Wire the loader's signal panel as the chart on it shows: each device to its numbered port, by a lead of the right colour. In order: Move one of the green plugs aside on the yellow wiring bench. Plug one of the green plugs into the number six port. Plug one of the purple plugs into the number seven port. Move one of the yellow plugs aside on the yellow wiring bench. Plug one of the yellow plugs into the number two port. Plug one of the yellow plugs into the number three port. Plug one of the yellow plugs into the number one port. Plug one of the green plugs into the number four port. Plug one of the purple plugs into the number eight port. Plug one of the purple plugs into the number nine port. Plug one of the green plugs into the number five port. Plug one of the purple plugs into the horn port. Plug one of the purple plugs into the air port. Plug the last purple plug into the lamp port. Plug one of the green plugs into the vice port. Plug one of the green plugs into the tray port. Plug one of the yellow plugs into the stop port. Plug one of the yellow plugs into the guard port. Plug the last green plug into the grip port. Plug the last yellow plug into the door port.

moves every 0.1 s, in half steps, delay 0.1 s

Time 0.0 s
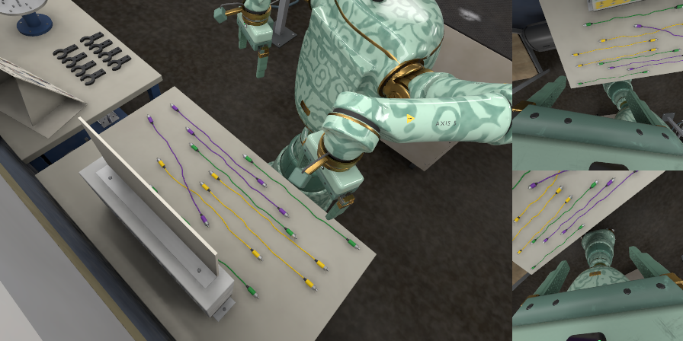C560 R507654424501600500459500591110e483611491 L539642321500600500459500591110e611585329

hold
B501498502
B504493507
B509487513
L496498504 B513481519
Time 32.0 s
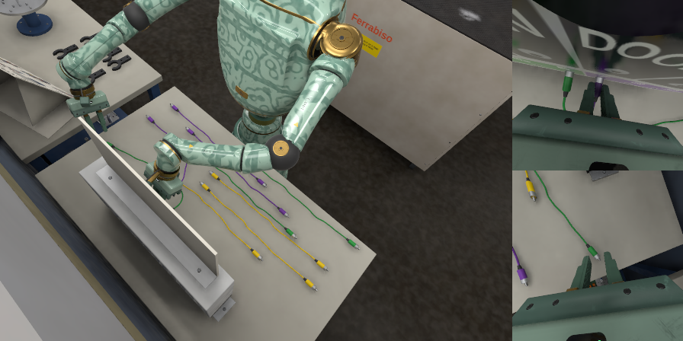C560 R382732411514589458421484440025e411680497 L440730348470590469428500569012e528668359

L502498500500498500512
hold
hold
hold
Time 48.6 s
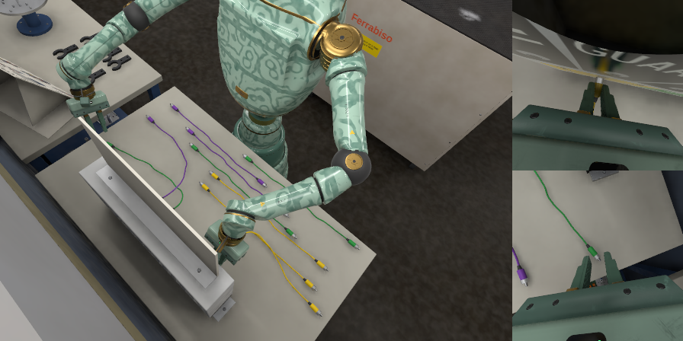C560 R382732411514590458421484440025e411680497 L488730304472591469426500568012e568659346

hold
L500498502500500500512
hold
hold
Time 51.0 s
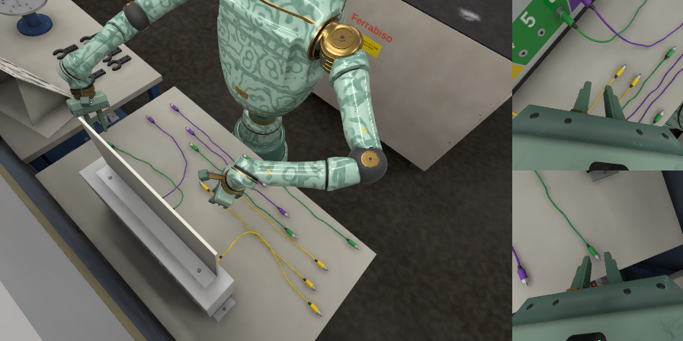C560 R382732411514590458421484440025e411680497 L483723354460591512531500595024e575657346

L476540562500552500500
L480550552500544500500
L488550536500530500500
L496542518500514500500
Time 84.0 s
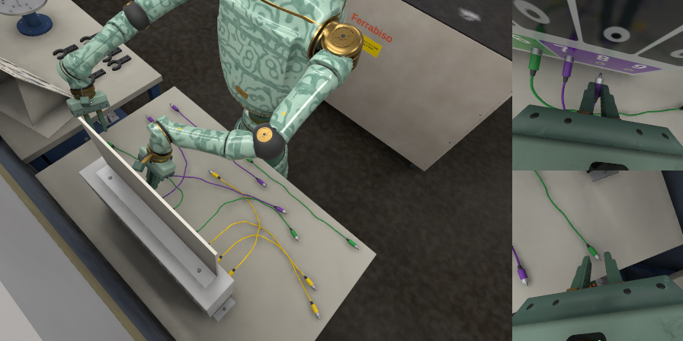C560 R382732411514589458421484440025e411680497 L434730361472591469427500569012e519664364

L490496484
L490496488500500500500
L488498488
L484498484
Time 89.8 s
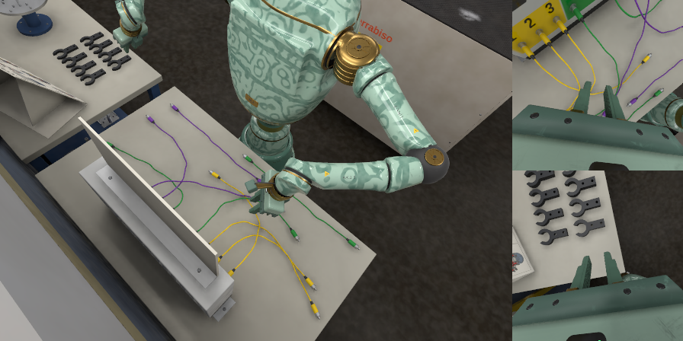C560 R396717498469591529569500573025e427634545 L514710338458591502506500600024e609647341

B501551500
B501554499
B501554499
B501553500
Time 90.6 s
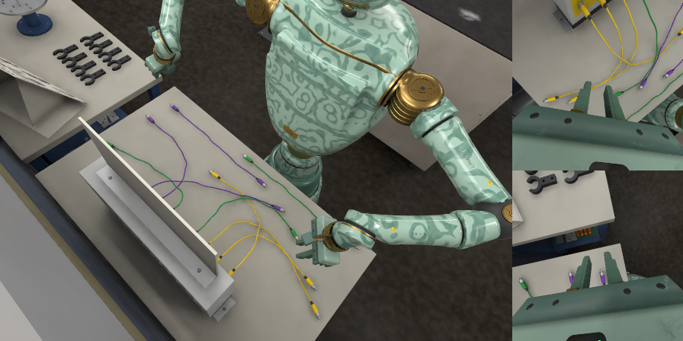C560 R429716467469590530569500573025e459634514 L546710307458591502506500600024e640647310

B500532500
B501524500
B500516500
B500508500
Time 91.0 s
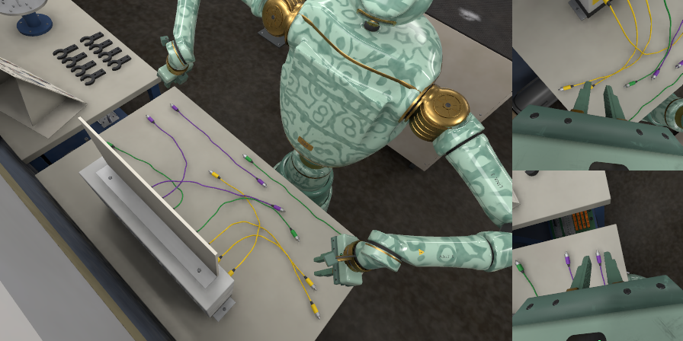C560 R439716457469590530569500573025e470634504 L556710297458591502506500600024e650647300

hold
hold
hold
hold
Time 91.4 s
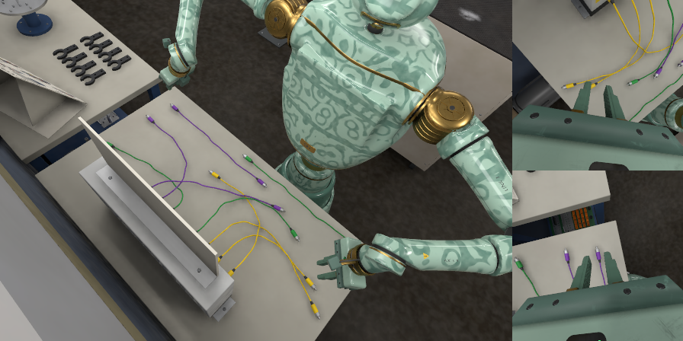C560 R440717456469591529569500573025e471634503 L557710296458591502506500600024e652647299

hold
hold
R500514500 L494502516500502500500
R502530496 L488506532500506500500
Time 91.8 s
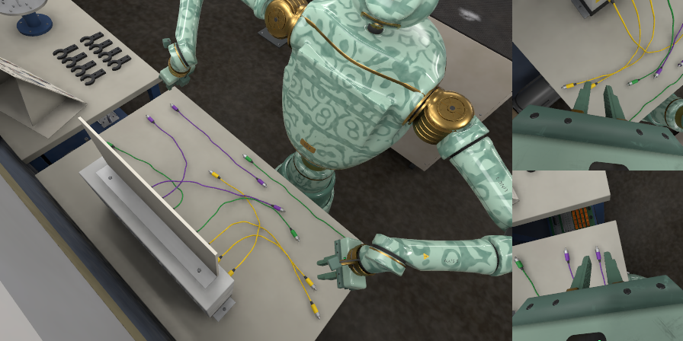C560 R440716456469591529569500573025e471634503 L557710295458591502506500600024e652647299

R504556492500498500500 L476512558500512500500
R506578492 L466518580500516500500
R506582494 L460520594500518500500
R504568496 L458520600500518500500
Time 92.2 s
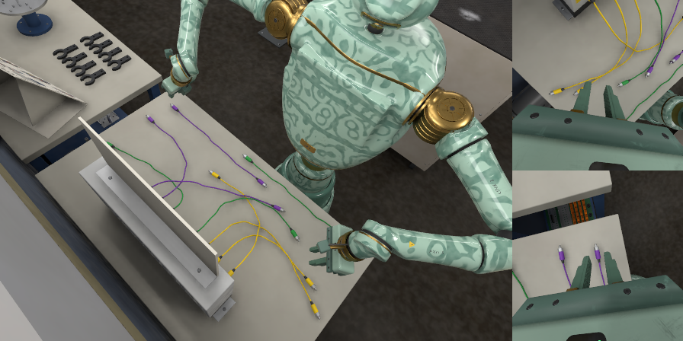C560 R441728455469591529568499573025e470644501 L552712307459591505514500599024e646650297

R502542498498498502500 L460520600500518500500
R502522498 L462520600502518500500
R502508500 L462520598502518500500
L460520598500520502500
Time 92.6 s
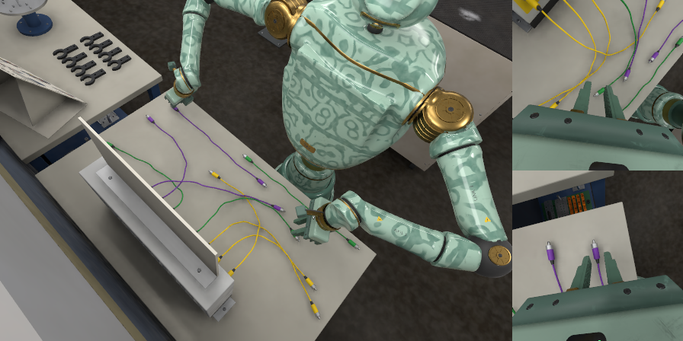C560 R441739454469590529568500574025e470652499 L543717329460591511527500596024e631658294

L458520600500520502500e408534508
R500500500 L460520598500518500500
L462520598500518500500
L460520600500518500500
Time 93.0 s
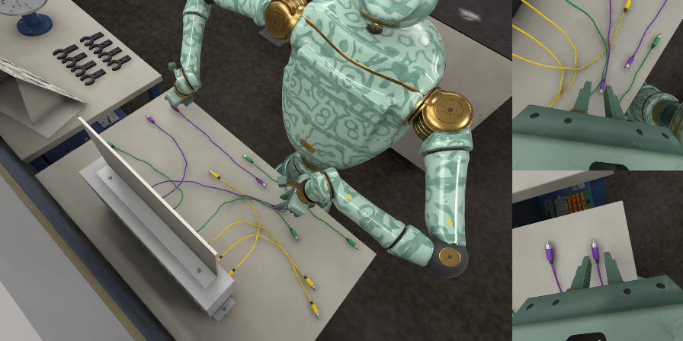C560 R441739454469591529568500574025e470652499 L534722350462591517541500591024e611666296

L460522600500518500500
L460520598500520502500
L460520598502520502500
L462520596502518500500
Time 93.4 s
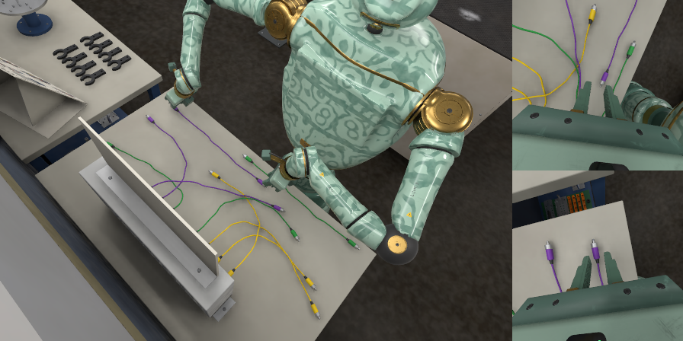C560 R441739454469591529568500574025e470652499 L525727373465591522554501584024e591673305

L462522594500518500500
L464526588500516502500
L474532568500512502500
L484534540500508500500
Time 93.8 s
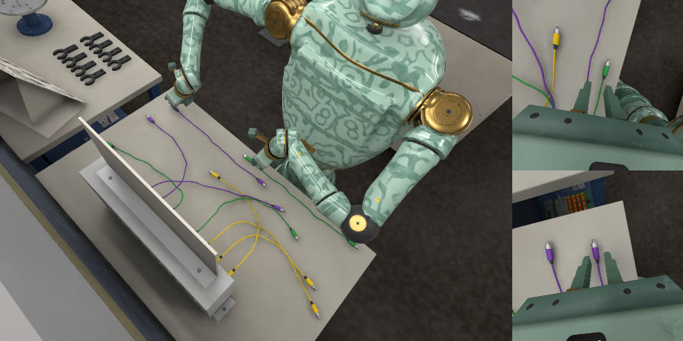C560 R441739454469591529568500574025e470652499 L516732393468591527564500577024e575679319

L494526518
L498518504
L500508498
hold
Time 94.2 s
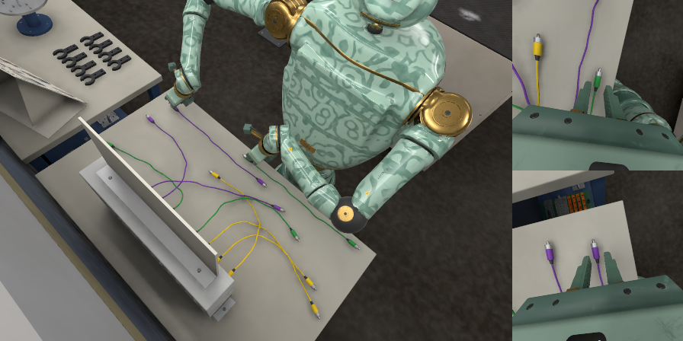C560 R441739454469591529568500574025e470652499 L514738399469591528567500574024e572683324

hold
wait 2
L502500500
L502500498
hold
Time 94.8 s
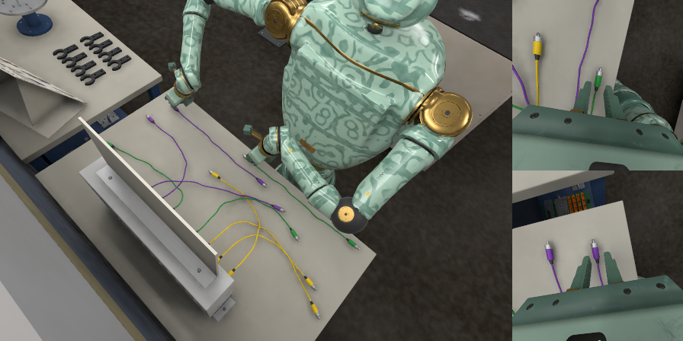C560 R441739454469591529568500574025e470652499 L514738399469591528567500574024e572683324

hold
hold
R498504502
R494508502
R490518504500502498500
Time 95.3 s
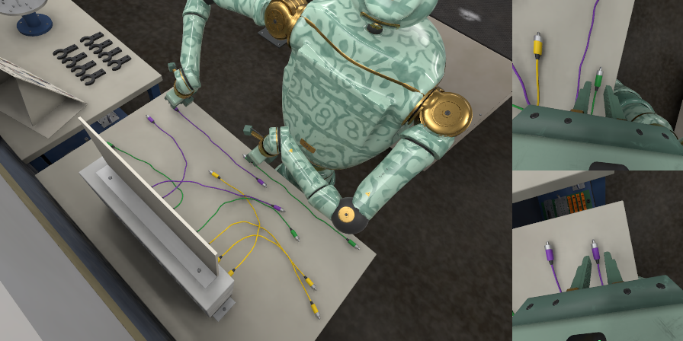C560 R441740454469591529568500574025e470652499 L514738398469591528567500574024e573683324

R486526506
R488528506
R492526504
R496518502
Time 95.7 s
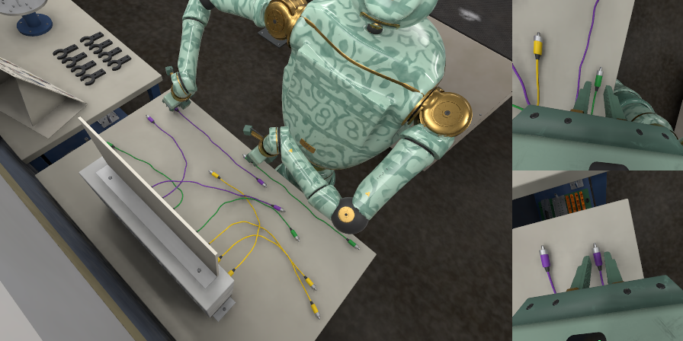C560 R438746455470591529568499573025e470656498 L514738398469591528567500574024e573683324

R500512500500500500475
hold
hold
hold
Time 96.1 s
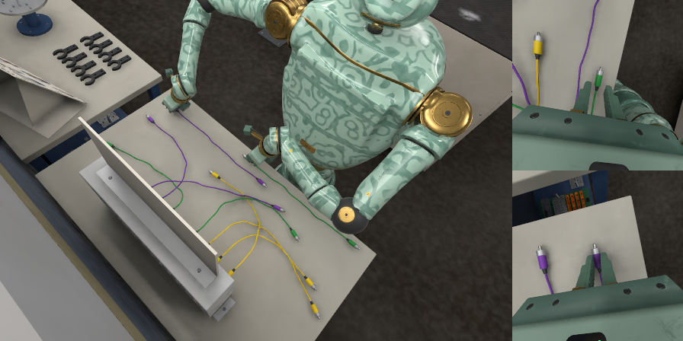C560 R437747455469591529568500573013e470658498 L514738398469591528567500574024e572683324

hold
R502492502
R502478502
R500454498
R500436490500496500500
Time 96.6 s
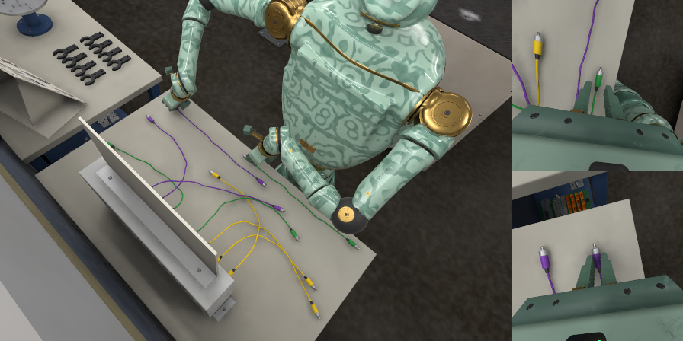C560 R438744455470591529568500573013e470656498 L514738398469591528567500574024e572683324

R498428470500484500500
R498424448500472500500
R496424426500458500500
R496424408500448500500
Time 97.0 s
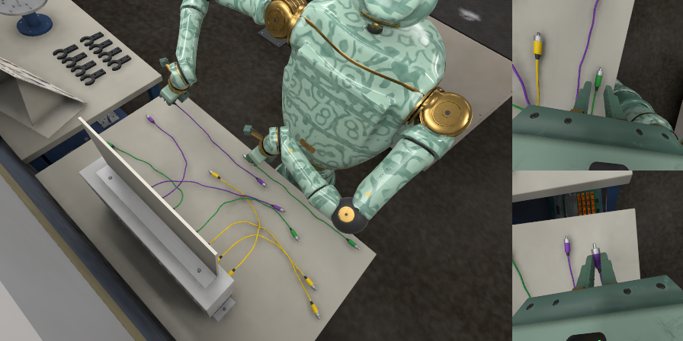C560 R437728447465591524556500583013e469649499 L514738398469591528567500574024e572683324

R496426400500446500500
R494432402500446500500
R494450402500444500500
R496468400500444500500
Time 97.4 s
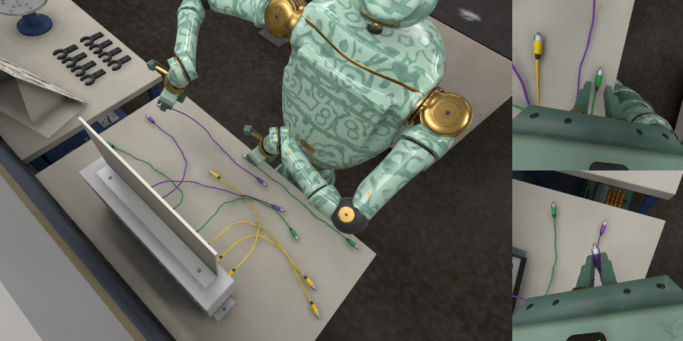C560 R437713426459591508518500598013e467654494 L514738398469591528567500574024e572683324

R496488400500444500500
R496500400498444500500
R492514398498444502500
R490528396498446502500
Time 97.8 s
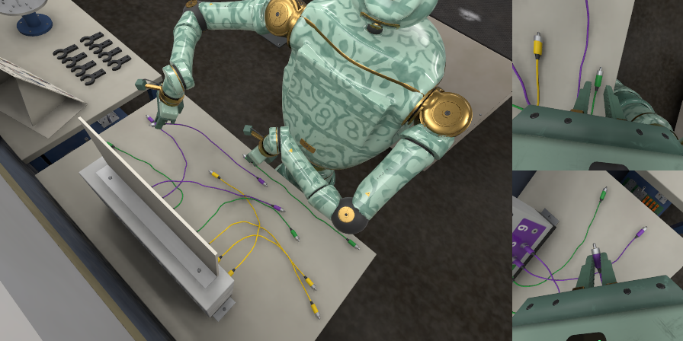C560 R435711404460591490476499597013e464666483 L514738398469591528567500574024e572683324

R486544388498446500500
R484552388498446500500
R484556398498450500500
R484554414498460502500
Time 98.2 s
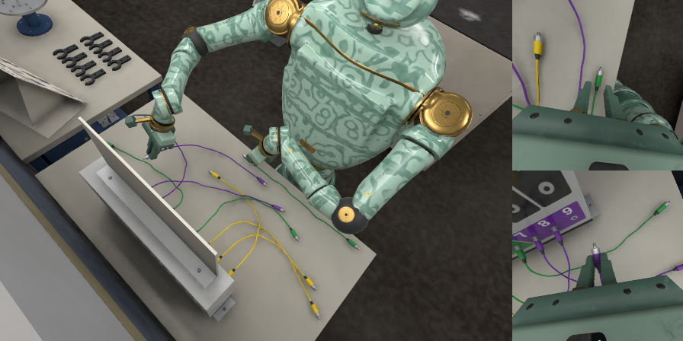C560 R432721380467591475439500579013e464677467 L514738398469591528567500574024e572683324

R486546442498476502500
R490538468498488500500
R494524488
R498512498
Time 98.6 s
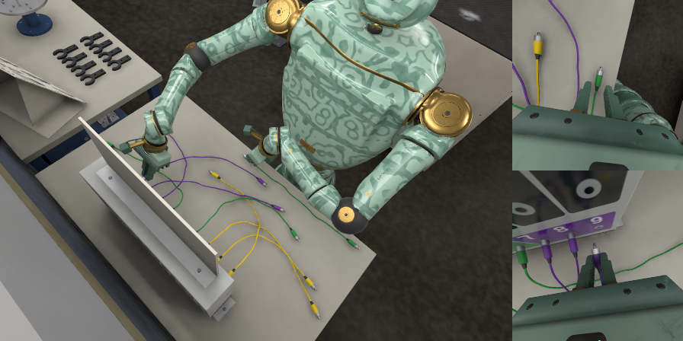C560 R429730369472591469427500568013e466683455 L514738398469591528567500574024e572683324

hold
hold
hold
R492498502502500500500
R482496500
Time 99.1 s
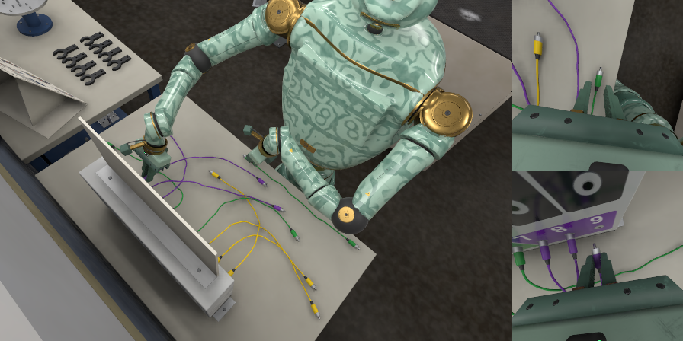C560 R429731369471591469427500568013e466683455 L514738398469591528567500574024e572683324

R476494496502498498500
R474494492
R480498490
R486498490
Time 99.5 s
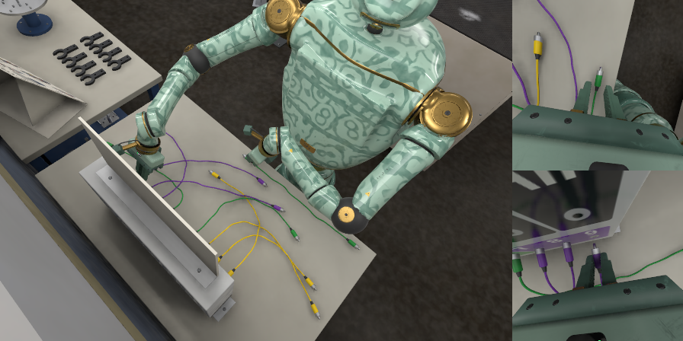C560 R424730368473591470426500568013e465682452 L514738398469591528567500574024e572683324

R486498486
R484498482
R484498482 L500500500
R484500484
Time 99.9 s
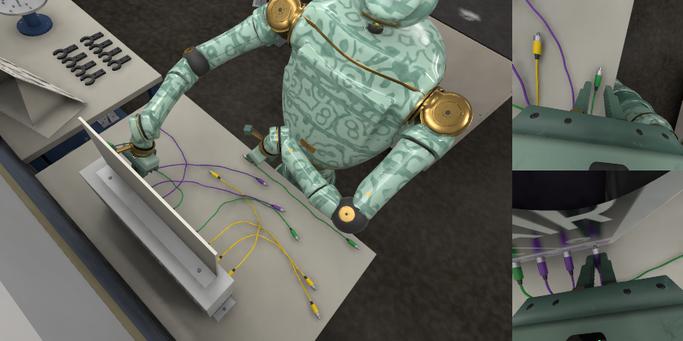C560 R421730366473592471426500567013e465681448 L514738399469591528567500574024e572683324

hold
hold
R498498496
R504498504
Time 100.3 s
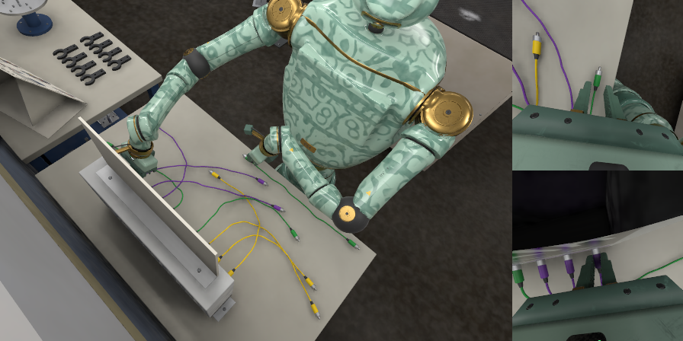C560 R421730365473592471426500568013e465681446 L514738399469591528567500574024e572683324

hold
R504498502
R504498502
hold
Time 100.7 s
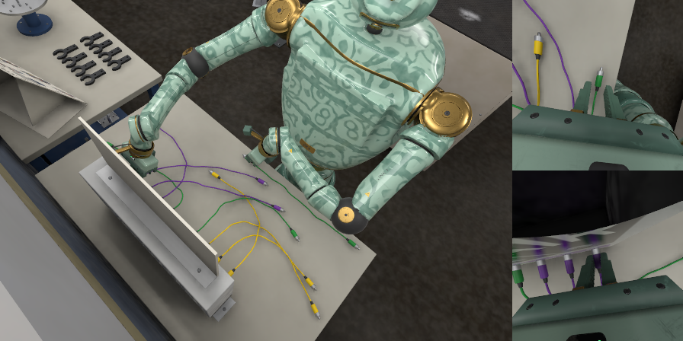C560 R421730365472591470426500568013e465682448 L514738398469591528567500574024e572683324

R504498502500500500512
L500504504
R504496504 L496510508
R504490504 L492518512
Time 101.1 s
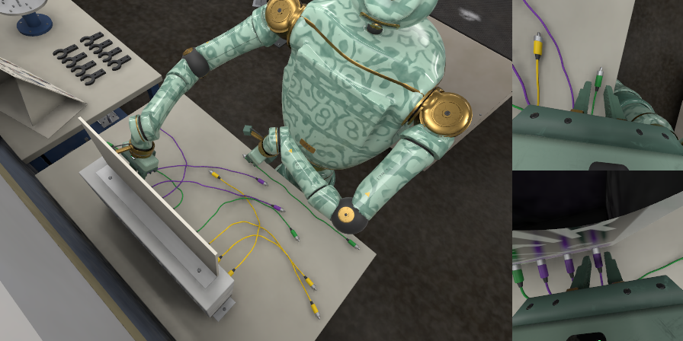C560 R421730365472591470426500568025e465682448 L514739399469591528567500574024e572683324

R506480506 L490526514
R516468516 L492530512
R526462528 L496530508
R532472536 L498522504
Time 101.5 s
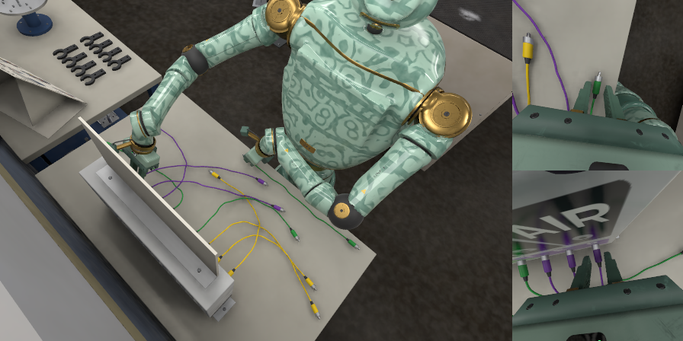C560 R423726367472591470426500568025e465681451 L512744401469591528567500574024e572686328

R536486538 L500512502502500502476
R532496534
R522498524
R512500514 L502492502
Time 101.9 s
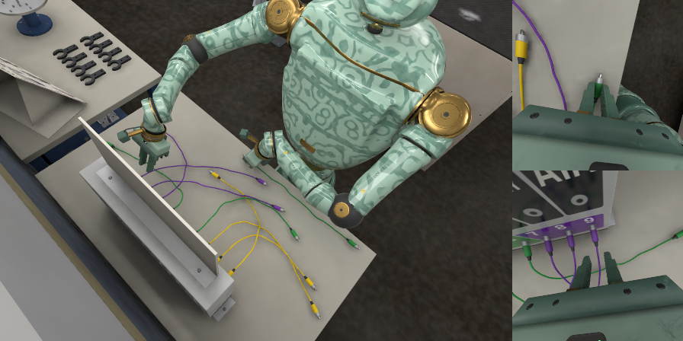C560 R430722375472591470426499568025e464679461 L511747402468590529567500574012e573688329

L502476500
L498452496500498500500
L494434492500494498500
L482426476504480496500
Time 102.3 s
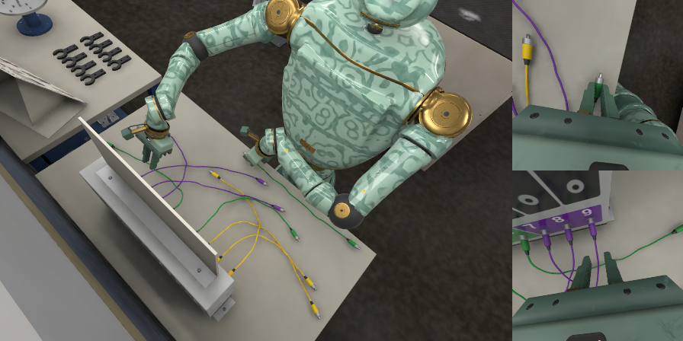C560 R431722377472591470426500568025e464679463 L511742401468590528566500575012e572685327

L468424458506466494500
L456434440510456494500
R504498500 L450448430512448494500
R516498500500492500500 L448468426514444494500
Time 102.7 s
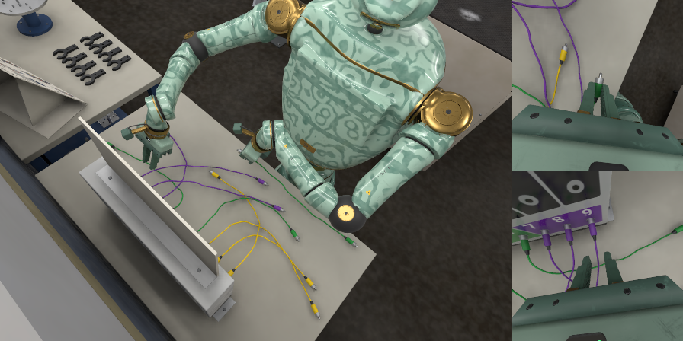C560 R431722377472591470426500568025e464679463 L505726393465590525547494588012e569677322

R534500502500484500500 L446486426514444496500
R564500502500470500500 L446496426514442498500
R588500502500456500500 L448498428514444500500
R606500502500448500500 L448500426514444502500
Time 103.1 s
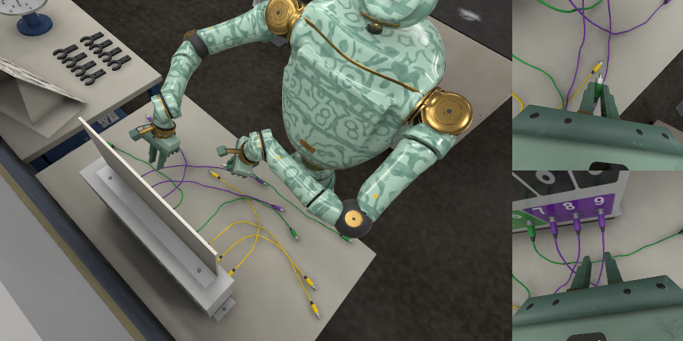C560 R439722377476591467418500558025e465679466 L493722376459589519506482598012e571675319

R612500502500446498500 L448500424514444504500
R610500502498446498500 L448500426514444506500
R610500502498446498500 L446502424512444508500
R612502504500446498500 L442508422510444508500
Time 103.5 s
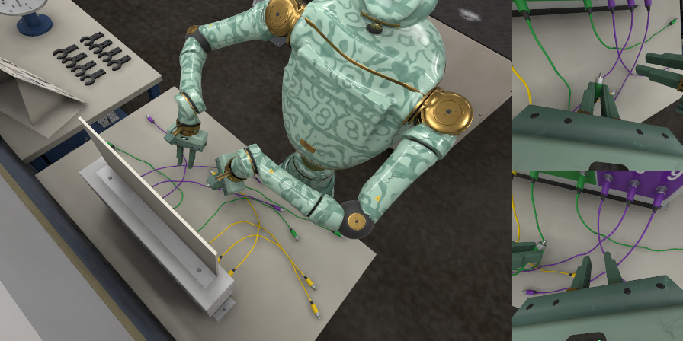C560 R462722377490591460402499522025e466679471 L482722360451587510466471589012e572676319

R612502502500444498500 L440514418510446510500
R612500502500444498500 L442522424508456510500
R610500502500446498500 L450528438504472508500
R612506502500444500500 L466526458500484504500
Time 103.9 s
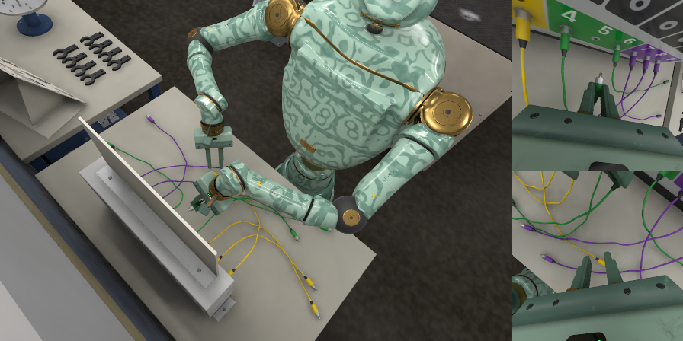C560 R486723378508591459402500481025e468681470 L469725342445584497437461567012e569678323

R610514502498446500500 L482516478
R608528502498448498500 L492508492
R598542502500452498500
R572550502500464498500
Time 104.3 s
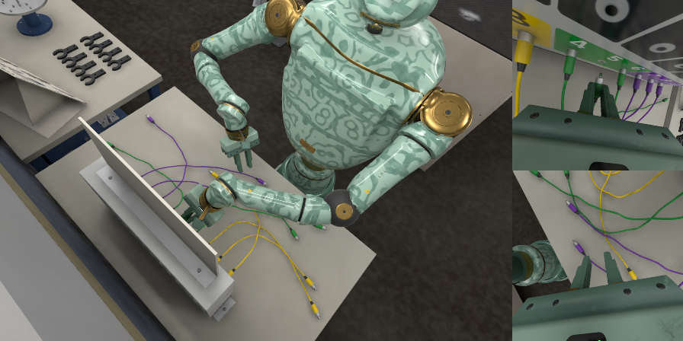C560 R510727378523591465418499443025e471688464 L464730336444583493433460562012e566678327

R544550504500478500500
R522536504
R508520502500498500500
R500510500
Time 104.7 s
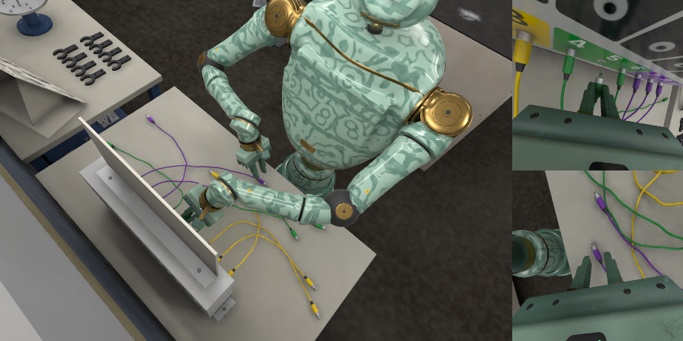C560 R521737379530591470430500429025e476694461 L464730336444583493433460563012e566678327

hold
hold
hold
L498500496502500500500
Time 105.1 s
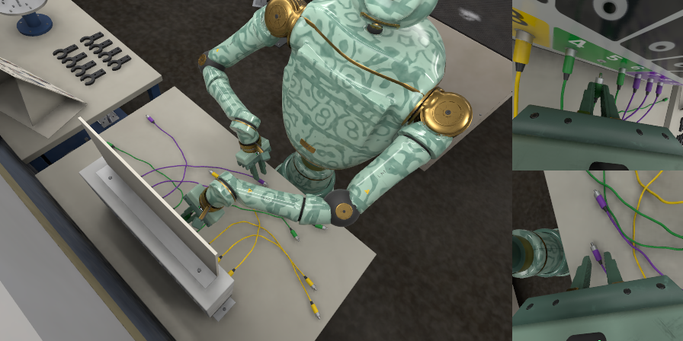C560 R521738379530591470430500429025e477694461 L464730336444583493433460563012e566678327

L494500490
L490500486
L488498484
L490498484
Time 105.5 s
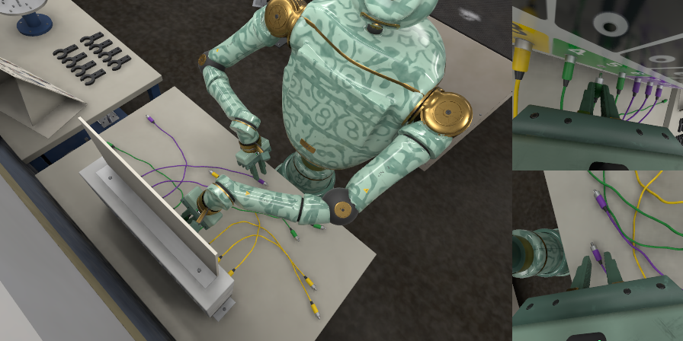C560 R521738379530591470430500429025e477694461 L462730334444583494433459562012e565677327

L490498486
L486500486
L482498482
L482498480
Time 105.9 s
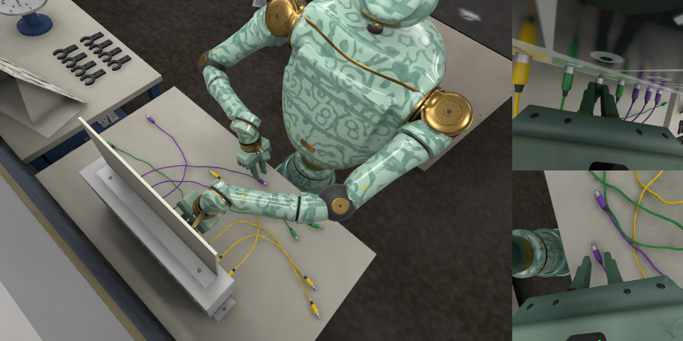C560 R521738379530591470430500429025e477694461 L460730331445583495433460562012e562675329

L482498482
L488498486
hold
L494498494
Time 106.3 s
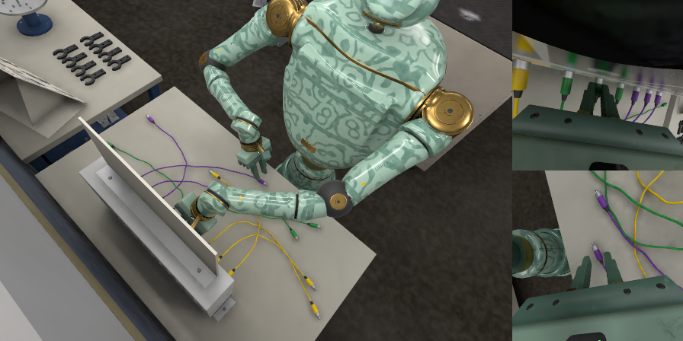C560 R522738379529591470430500429025e477694461 L459730330446584496433460562012e560674331

L500498500e508498490
Re506504502 L502498502e506498492
hold
hold
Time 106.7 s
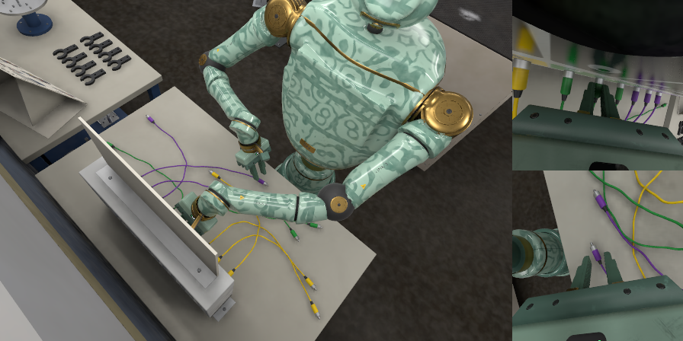C560 R521738379530591471430500429025e477694461 L459730330445583494433459562012e561674329

hold
R502504498500494500500 L500498502500500500512
R504510498500488500500 L502496502
R508518498500480500500 L506488500
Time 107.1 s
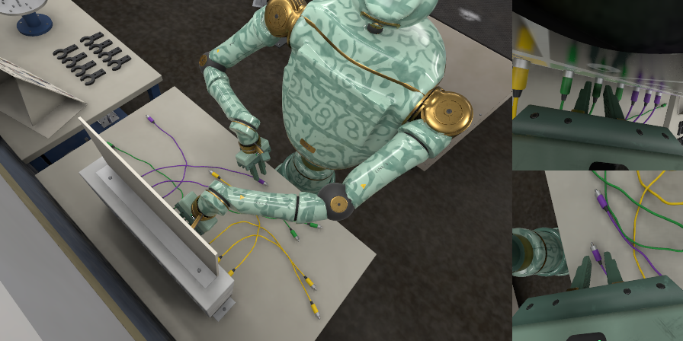C560 R521739379531591471432500427025e477695461 L459730331445583495433459562024e561674329

R510526498500474500500 L514480500
R508532498500478498500 L526472506
R504530498500486500500 L538466516
R504522500500492500500 L548468532498508498500
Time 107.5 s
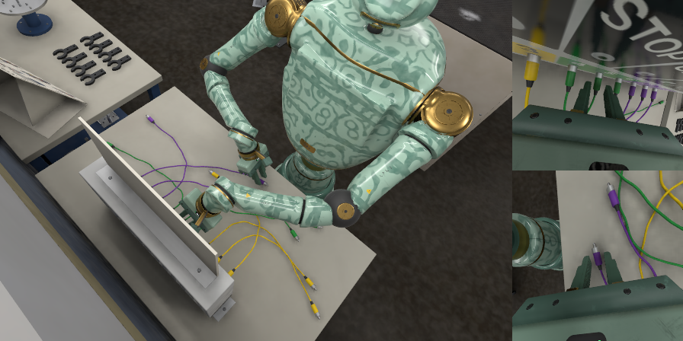C560 R523745378535591477444500417025e478696459 L463725331444583494433459562024e565675325

R502514502500498500475 L558474544496518496500
L566478546494532492500
R500500500 L568480540492546490500e536486458
R500490500 L564486530488554492500
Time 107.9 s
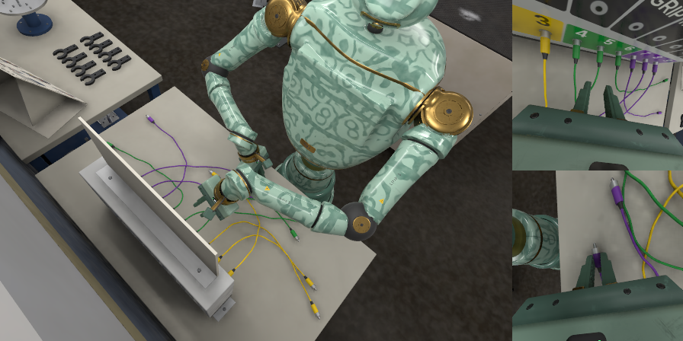C560 R523747378536591477446500416012e479697458 L476719340447584500444464575024e573676317

R500476500 L558494524486556492500
R496452500500502500500 L558500524486558492500
R492432496500506500500 L556500522486558494500
R478422490500518500500 L558500522484558496500
